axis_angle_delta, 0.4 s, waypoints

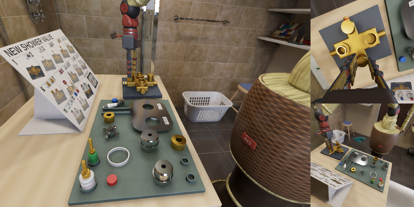R 565 -458 94, 0 1 -100, 35 94 1, 33. Camera 631 310 372, -23 -83 -51, -97 22 8

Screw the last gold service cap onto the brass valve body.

position: 0.0 0.0 -0.2; rotation: -0.06 -0.30 0.95 0.3; gripper: 2.3
